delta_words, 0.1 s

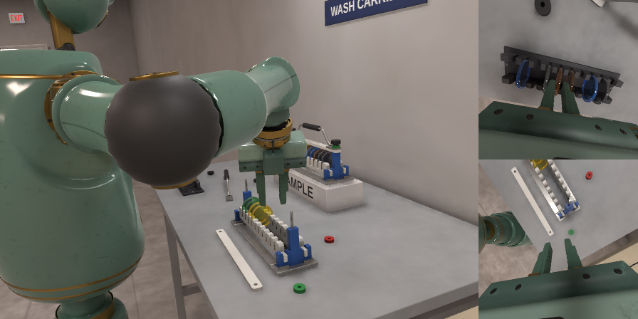R 42 231 628, 0 95 30, 100 0 1, 26. L -251 363 1402, 0 100 0, 35 0 -94, 14. Base. Camera 434, -2 24 97, 100 8 0

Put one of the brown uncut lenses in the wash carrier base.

R right 0 L down 10 tipaway 0 B500500500
